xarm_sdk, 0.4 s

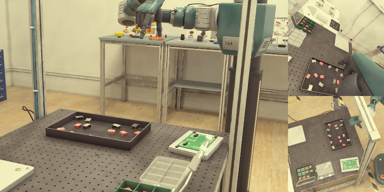R 496 -166 1097, 0 0 -100, 100 0 0, 72, tips 15 -12 123, 16 105 124, 6 44 74, -10 40 66, -21 39 60. Base. Camera 1552 537 1205, -80 -55 -26, -57 82 3
arm.set_servo_cartesian([495.7, -165.8, 1097.0, -179.9, -0.2, 89.9])
arm.set_gripper_position(636)
arm.move_thumb(15.1, -12.3, 123.0)
arm.move_index(15.6, 105.5, 123.8)
arm.move_middle(5.9, 43.6, 74.2)
arm.move_ring(-10.2, 40.4, 66.0)
arm.move_little(-21.4, 39.0, 59.7)
base.move(0.0, 0.0, 0.0)

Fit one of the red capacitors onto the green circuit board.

arm.set_servo_cartesian([495.5, -165.4, 1097.1, -179.9, -0.2, 89.9])
arm.set_gripper_position(634)
arm.move_thumb(14.9, -11.9, 123.1)
arm.move_index(15.7, 105.6, 124.2)
arm.move_middle(5.8, 43.3, 74.9)
arm.move_ring(-10.2, 39.7, 66.0)
arm.move_little(-20.8, 38.6, 59.4)
base.move(29.8, -87.2, 10.5)
